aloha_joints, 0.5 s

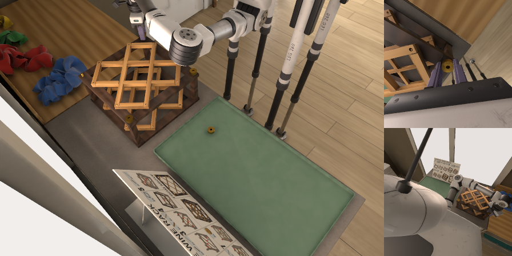R joints -9 101 80 115 76 94 -62, 519 -332 175, 0 0 -100, -71 -70 0, 25. Torso joints 685. Base. Camera 1024 527 934, -35 -41 -84, -72 70 -4
[-0.157, 1.768, 1.393, 2.004, 1.318, 1.644, -1.083, 0.23, 0.685, 0.000, 0.000, 0.000]

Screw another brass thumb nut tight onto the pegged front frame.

[-0.142, 1.710, 1.363, 2.002, 1.356, 1.705, 0.106, 0.00, 0.685, 0.000, 0.000, 0.000]
